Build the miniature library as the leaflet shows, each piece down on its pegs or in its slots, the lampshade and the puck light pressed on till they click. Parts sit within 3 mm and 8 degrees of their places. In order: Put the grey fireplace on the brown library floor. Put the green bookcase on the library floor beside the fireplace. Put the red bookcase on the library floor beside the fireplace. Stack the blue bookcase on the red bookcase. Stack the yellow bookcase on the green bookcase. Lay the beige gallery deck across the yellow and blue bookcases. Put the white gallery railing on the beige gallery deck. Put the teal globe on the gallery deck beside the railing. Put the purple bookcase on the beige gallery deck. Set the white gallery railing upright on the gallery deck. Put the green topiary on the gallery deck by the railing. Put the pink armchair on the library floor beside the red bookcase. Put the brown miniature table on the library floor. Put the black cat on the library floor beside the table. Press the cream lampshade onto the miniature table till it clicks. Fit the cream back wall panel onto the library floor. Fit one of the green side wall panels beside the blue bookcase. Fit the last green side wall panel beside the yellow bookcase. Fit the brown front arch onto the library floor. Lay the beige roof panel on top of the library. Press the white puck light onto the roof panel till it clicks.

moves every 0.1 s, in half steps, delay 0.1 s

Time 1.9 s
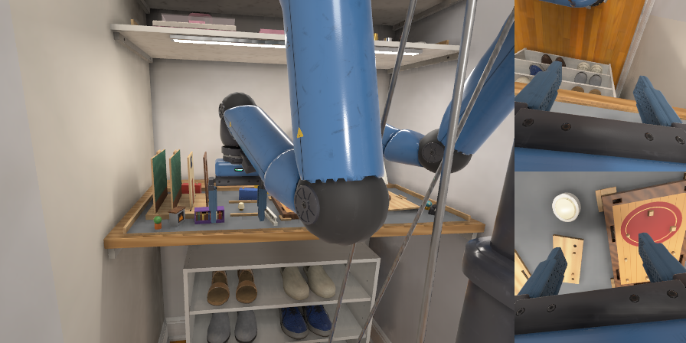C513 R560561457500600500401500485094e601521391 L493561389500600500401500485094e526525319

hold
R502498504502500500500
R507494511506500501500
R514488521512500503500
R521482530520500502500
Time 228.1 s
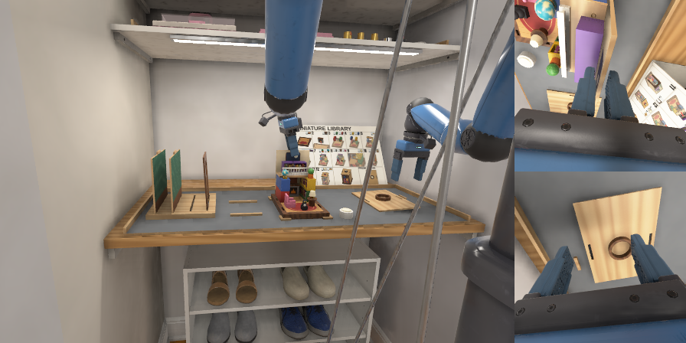C513 R630557472499600508401500485076e624513389 L536540489525597504487500599017e518491408

L500498500
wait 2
L500498500
L500496500
L498492498
L500486498
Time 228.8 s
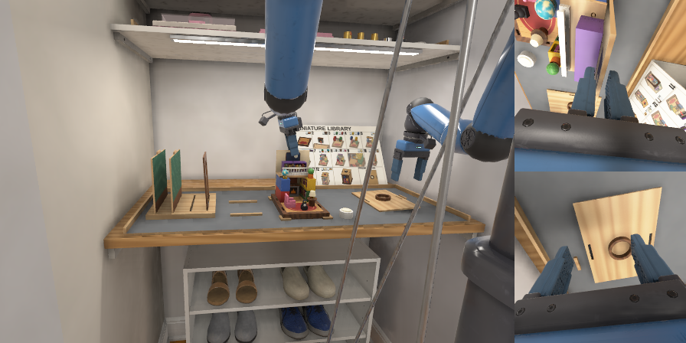C513 R630557472499600508401500485076e624513389 L536540489525597504487500599017e518491408

L500482500
L502478500
L500476498
L496476498
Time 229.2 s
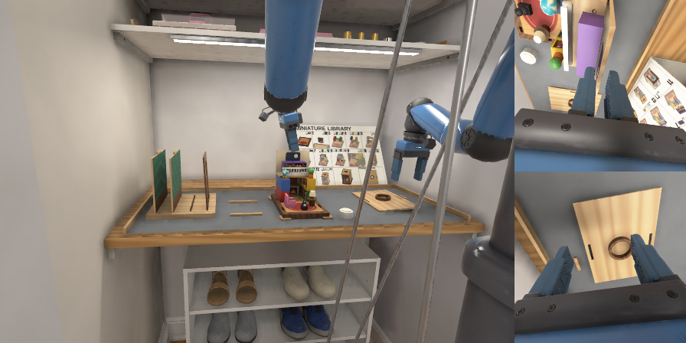C513 R630557472499600508401500485076e624513389 L536535489525597504487500599017e518491408

L488478499500498500500
L475486497500488500500
L461492494500480498504
L451498491500474498500
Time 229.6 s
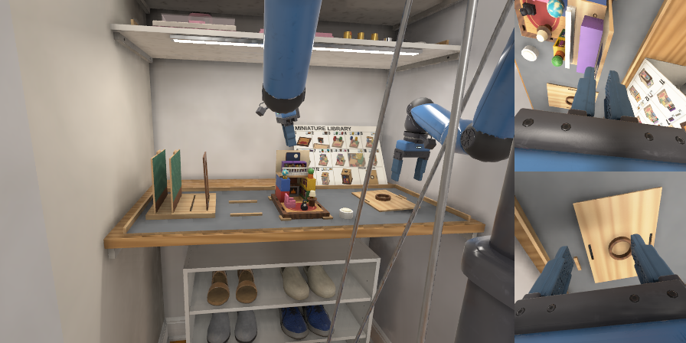C513 R630557472499600508401500485076e624513389 L532532489525597505480499598017e516491408

L443498490500468500500
L440498488500466500500
L440498488500466500500
L440500488500466500500
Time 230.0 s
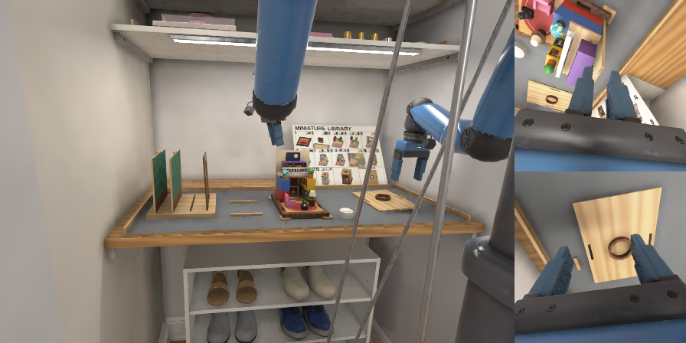C513 R630557472499600508401500485076e624513389 L518531486523597512454500589021e510496402

L440502488500468500500
L440500488500468500500
L440498488500466500500
L440498488500466500500
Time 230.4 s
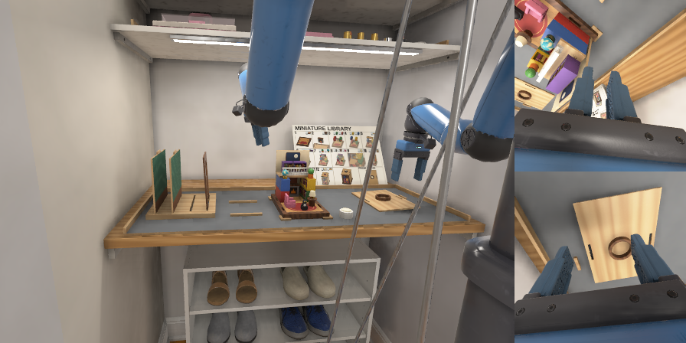C513 R630557472499600508401500485076e624513389 L506531484520596517436500576021e506499399

L442498486500468500500
L440496482500468500500
L437498479500466500504
L439498476500466500500
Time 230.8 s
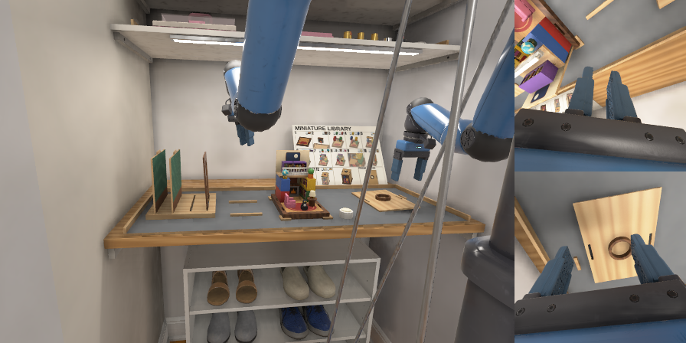C513 R630557472499600508401500485076e624513389 L492531481515596522418500557021e502501395

L439498474500466500500
L437500473498466500500
L435500475498468500500
L437498477500468500500
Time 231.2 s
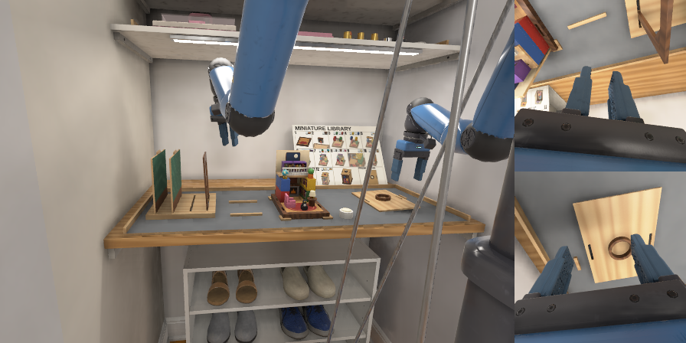C513 R630557472499600508401500485076e624513389 L478531475509596525406500534025e498503391

L437498477500466500500
L437500475500466500500
L437502475500468500500
L435502475500474500500
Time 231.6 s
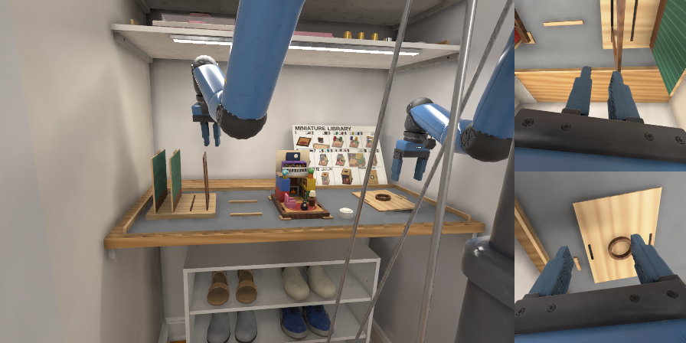C513 R630557472499600508401500485076e624513389 L464531469503596526400501509025e494504387

L433500475500480500500
L429500474500484500500
L427500472500486500500
L435502473500488500500
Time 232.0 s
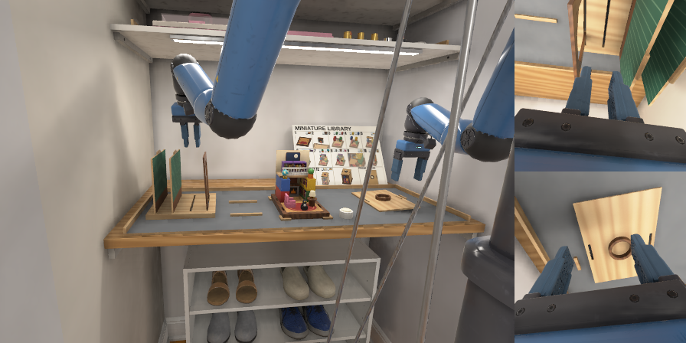C513 R630557472499600508401500485076e624513389 L449531464499596527400501493025e489504385

L447502480500492502500
L464500488500494502500
L479500492
L490500497
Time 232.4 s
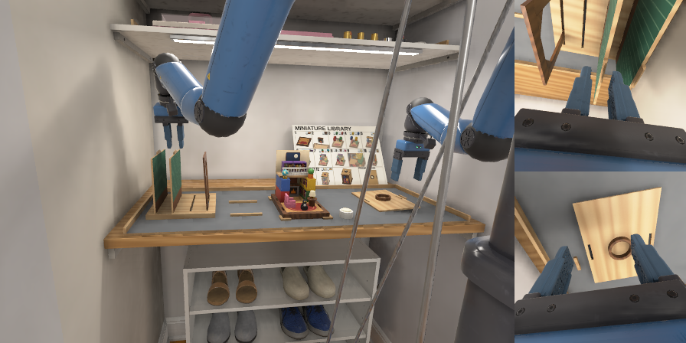C513 R630557472499600508401500485076e624513389 L438531460497596527401501487025e484503384

hold
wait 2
L502500500500500500503
L500502500
L500506502500498500495
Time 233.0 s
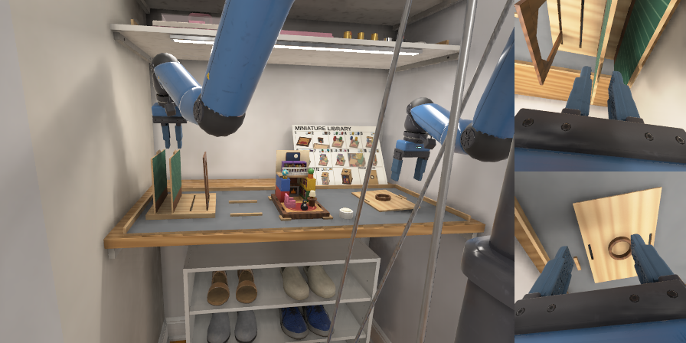C513 R630557472499600508401500485076e624513389 L437531460497596527401501487025e484503384

L502508504498498500500
L502510504
L502510504500500500494
L502510504
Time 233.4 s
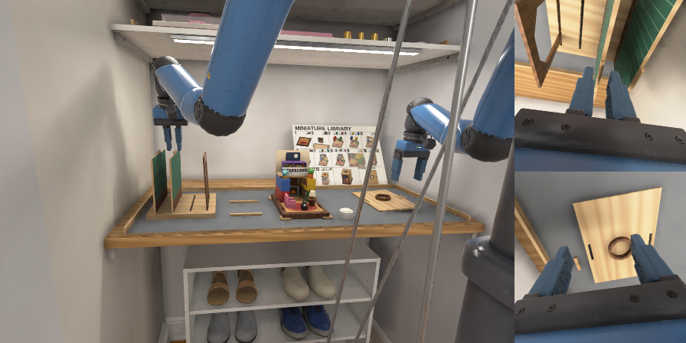C513 R630557472499600508401500485076e624513389 L438534460497597526401500486018e484503384

L500510502
L500510502
L500510502
L502510502
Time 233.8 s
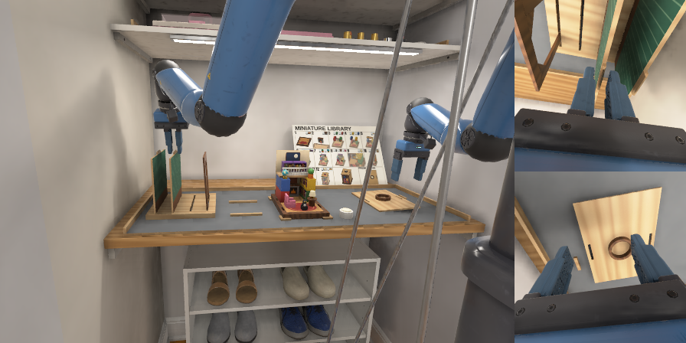C513 R630557472499600508401500485076e624513389 L438536461497597526401501486018e484503384

L502508502
L500506500
L500504500
L500502500
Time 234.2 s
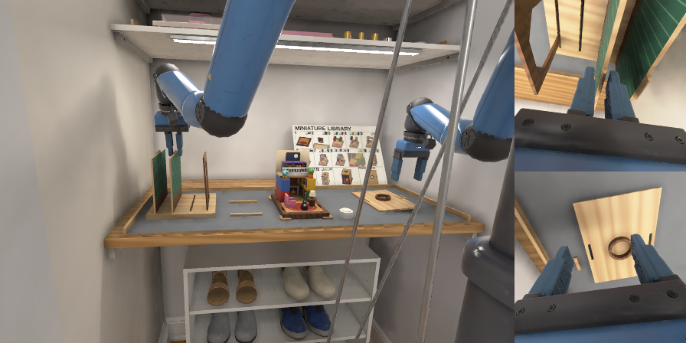C513 R630557472499600508401500485076e624513389 L438538461497597526401501486018e485503384

hold
hold
L500500500500500500493
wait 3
L500498498500500500496
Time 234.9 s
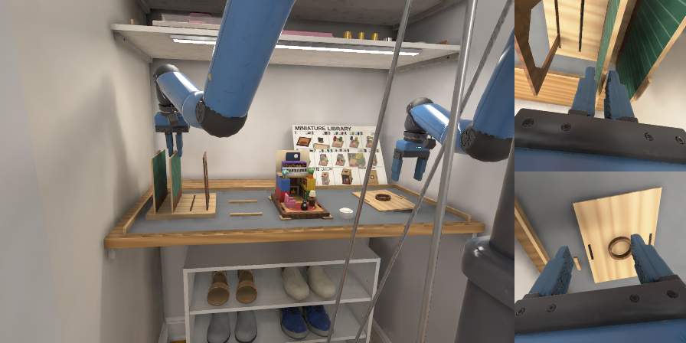C513 R630557472499600508401500485076e624513389 L438538461497597526401501486011e485503384

hold
L500500500500500500497
hold
hold
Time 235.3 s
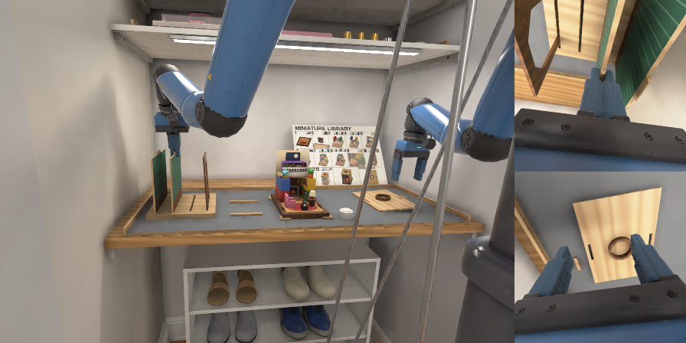C513 R630557472499600508401500485076e624513389 L438538461497597526401501486005e485503384

hold
L500496500
L500492500
L500488500
L500486498
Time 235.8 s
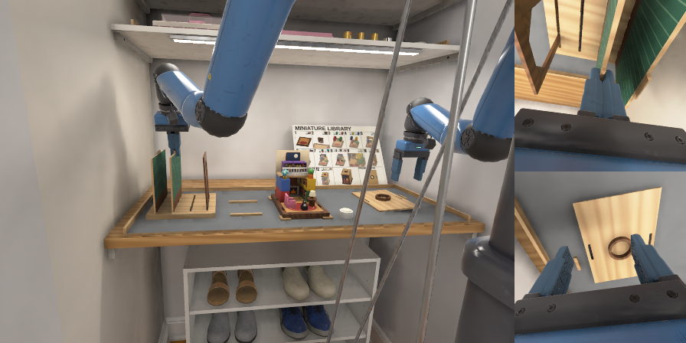C513 R630557472499600508401500485076e624513389 L438537461497597526401500486004e485503384

L500484498
L500484498
L500486498
L500488500
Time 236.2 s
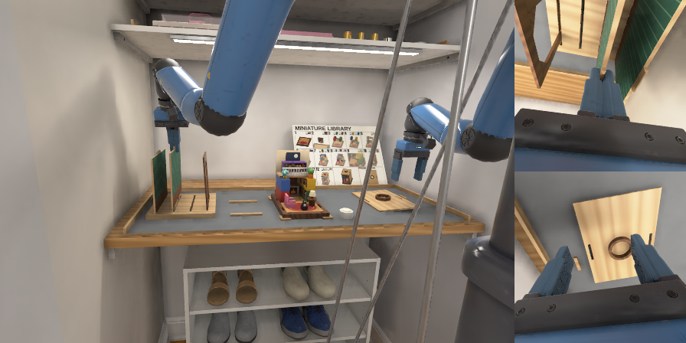C513 R630557472499600508401500485076e624513389 L438534461497597526401500486004e484502385

L501488508
L502492516
L503496530
L503498542
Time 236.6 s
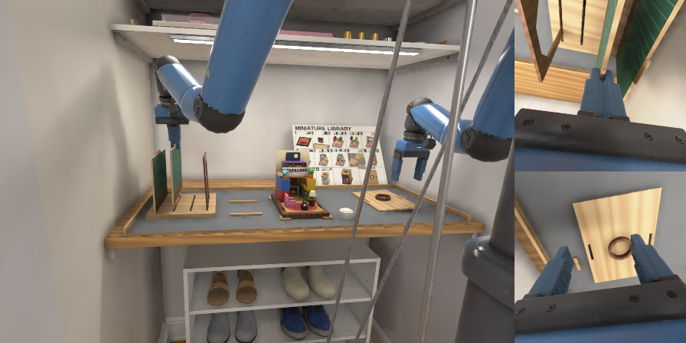C513 R630557472499600508401500485076e624513389 L438532464497597526401501486004e484501386

L504498552
L504498558
L505496560500500502500
L506496558
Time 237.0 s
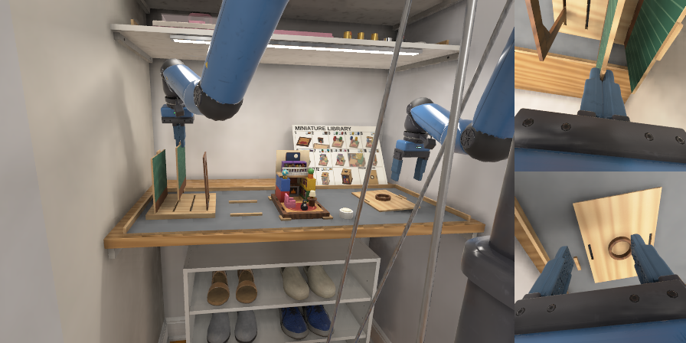C513 R630557472499600508401500485076e624513389 L439532476497597525401501486004e482495394

L506498558
L509498559
L512496559
L514496559
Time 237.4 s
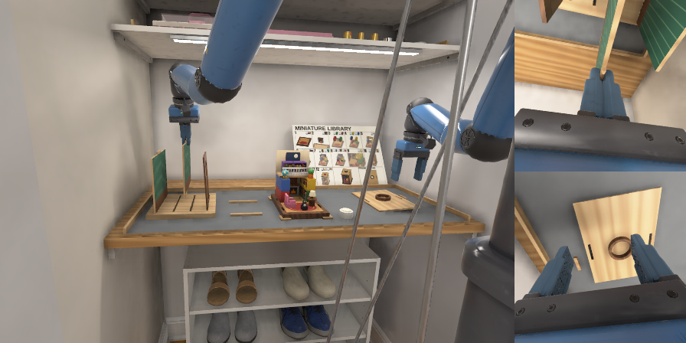C513 R630557472499600508401500485076e624513389 L440532489497597525401500486004e481486404

L514496559
L514496557
L523496546
L532498533
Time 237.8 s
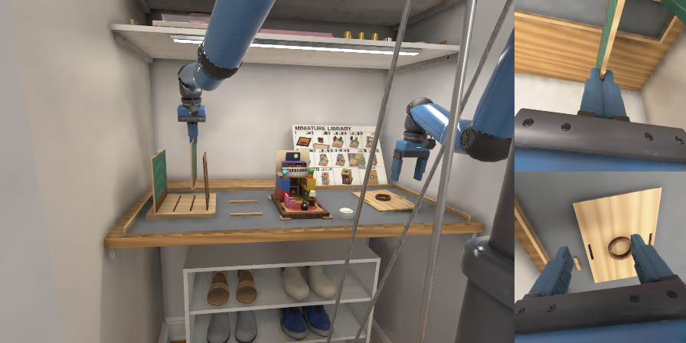C513 R630557473499600508401500485076e624513389 L444532502497597525401500486004e480472414

L545500521
L554498512
L561498505
L561498505
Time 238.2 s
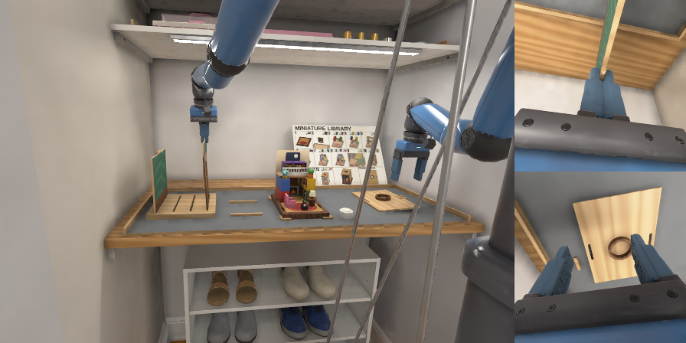C513 R630557472499600508401500485076e624513389 L454532507496597526401500486004e485470417

L556500500
L553500492
L550500478
L547498467
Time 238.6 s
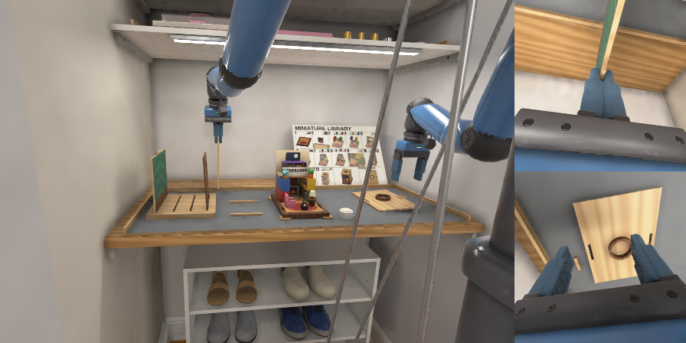C513 R630557473499600508401500485076e624513389 L467532506496597526401500486004e492478415

L546498459
L546498457
L544500457
L544500457
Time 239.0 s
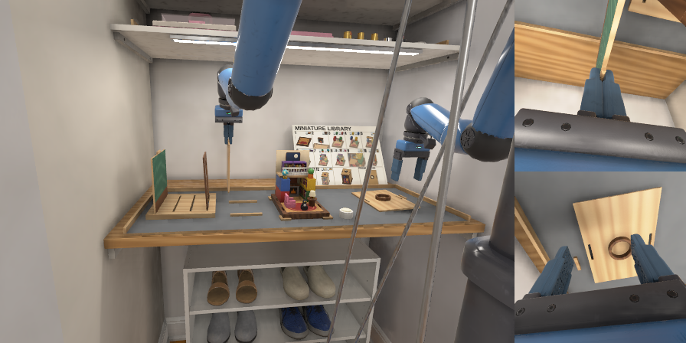C513 R630557472499600508401500485076e624513389 L477532497496597526401500486004e498490407

L544500457
L544500457
L543500455
L541498455
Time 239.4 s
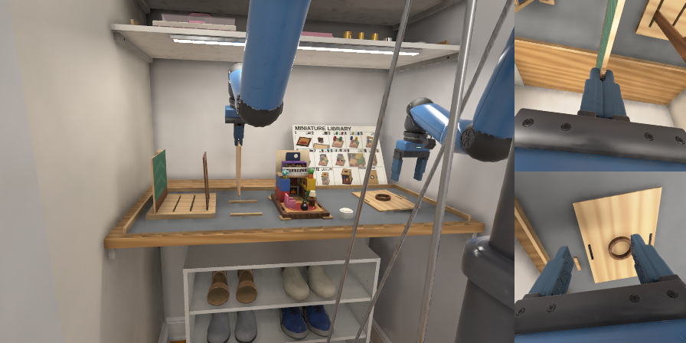C513 R630557473499600508401500485076e624513389 L487532488496597526401500486004e503499399

L542496459
L542496459
L542498457
L542500457
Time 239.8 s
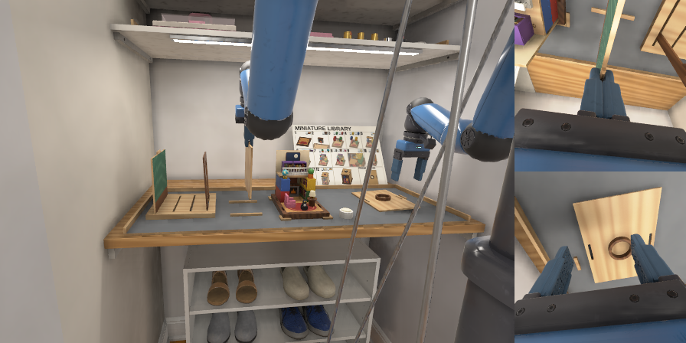C513 R630557472499600508401500485076e624513389 L497531477496597526401500486004e509506389

L544502459
L544502461
L547502467
L550502474
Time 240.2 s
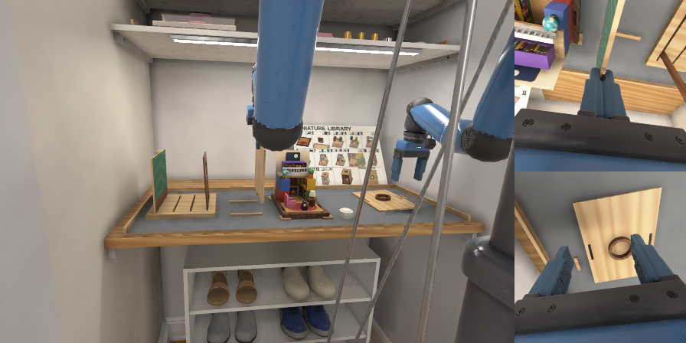C513 R630557472499600508401500485076e624513389 L506532469496597526401500486004e512509383

L546504481
L539502486
L529500491
L517500494
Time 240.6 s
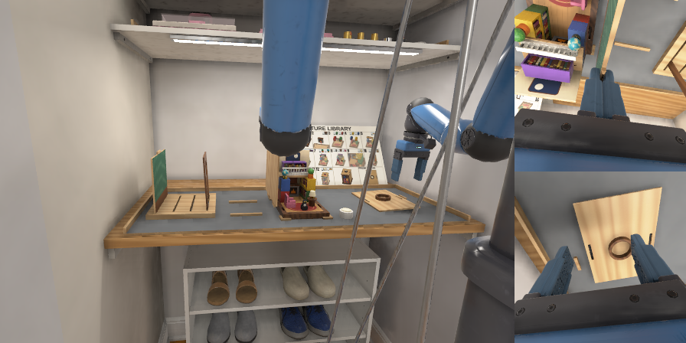C513 R630557472499600508401500485076e624513389 L516533465496597526401500486004e515511379

L508500497
L502498498
hold
hold
L504500500
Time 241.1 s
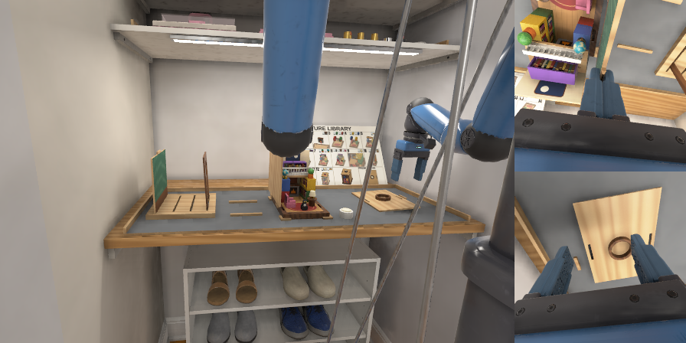C513 R630557472499600508401500485076e624513389 L517533465496597526401500486004e516511378

L508500499
L512500501
L514500500
L516500500
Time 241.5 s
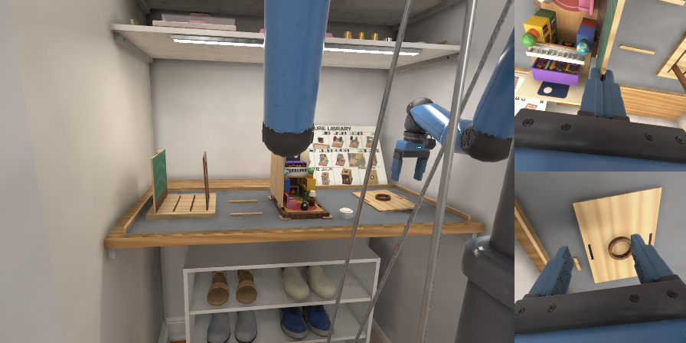C513 R630557472499600508401500485076e624513389 L519533465496597525401500486004e517511378

L514500500500500498500
L510500501
L506500499
L504500500
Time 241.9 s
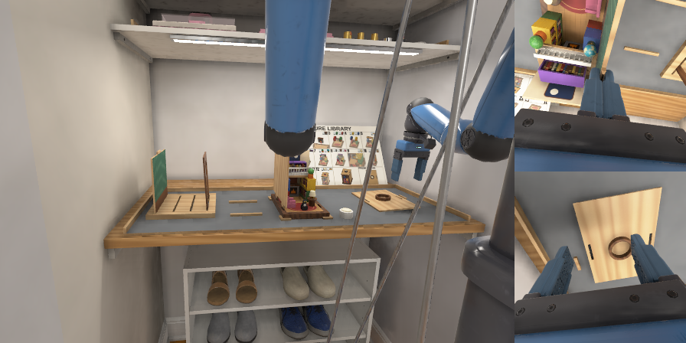C513 R630557472499600508401500485076e624513389 L522533465497597525401501486004e518511378

hold
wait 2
L500500498
L500502498
L500502500
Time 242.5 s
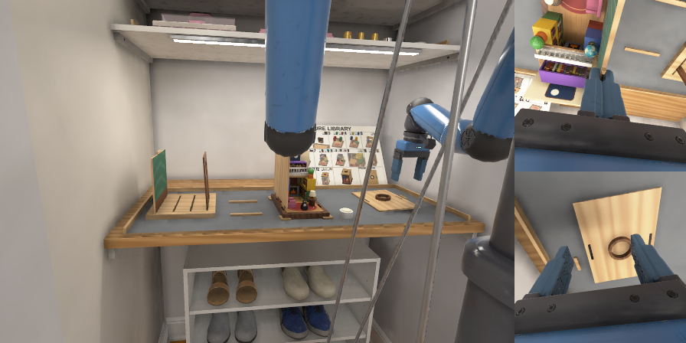C513 R630557472499600508401500485076e624513389 L522534465497597525401501486004e518511378

L500502500
L500502500
L500502498
L500502498
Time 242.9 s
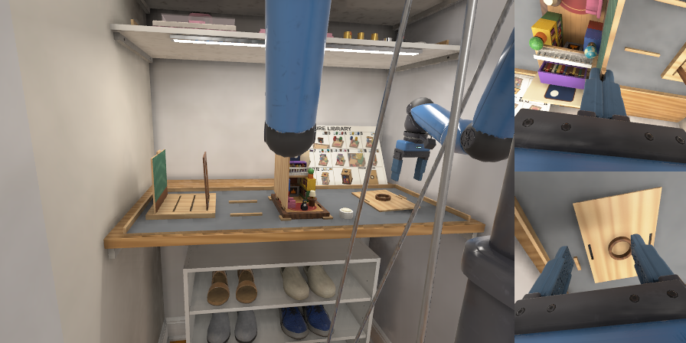C513 R630557472499600508401500485076e624513389 L522534465497597525401501486004e518511378

L500502500
L500502500
L500502498
L502502498
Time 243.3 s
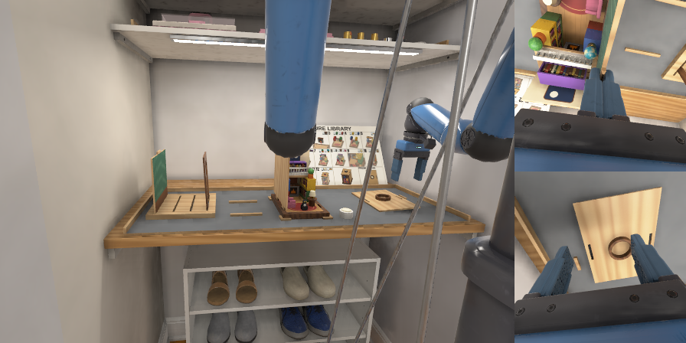C513 R630557472499600508401500485076e624513389 L522535465497597526401501486004e518512378

L502504498
hold
L500502498
L500500498500500500500
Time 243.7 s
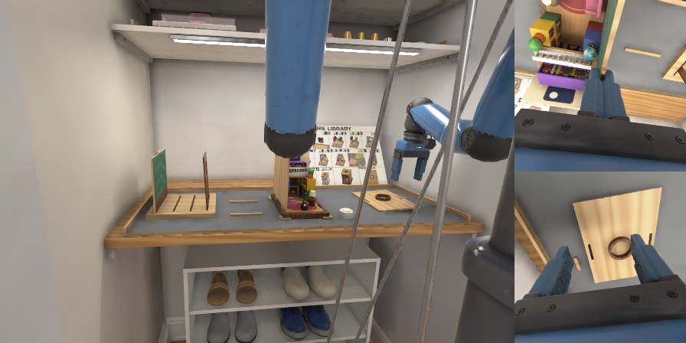C513 R630557472499600508401500485076e624513389 L522535465497596526401500486004e518512377

hold
L500500500
L500500500
L500500500
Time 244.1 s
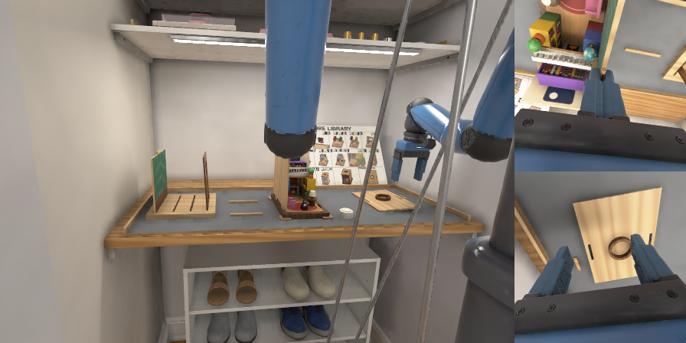C513 R630557472499600508401500485076e624513389 L522536465497596526401500486004e518512377

L500502500
hold
L500502498
L500502498
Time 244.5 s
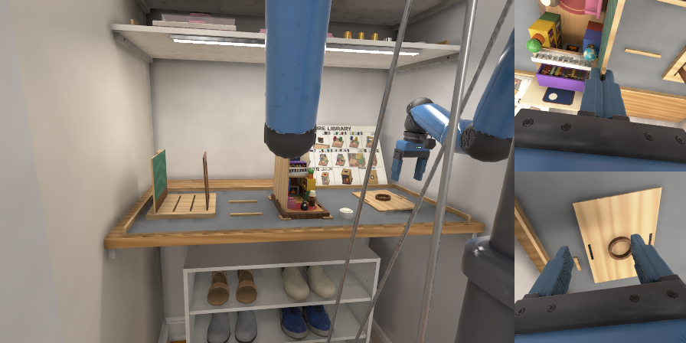C513 R630557472499600508401500485076e624513389 L522536465497596526401500486004e518512377

L500502498
L500502500
L500502500
L500502500
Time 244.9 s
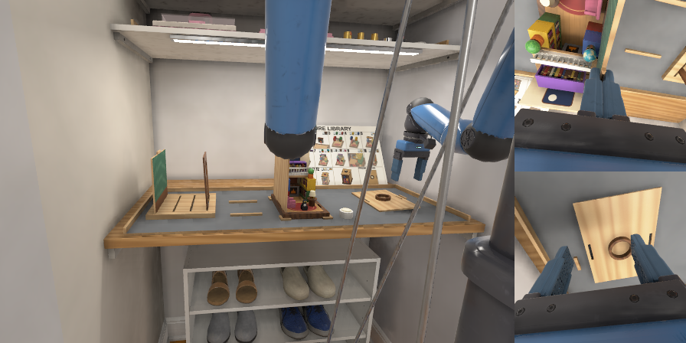C513 R630557472499600508401500485076e624513389 L522537465497596526401500486004e518512376

L500502500
L500502498
L502502498
hold
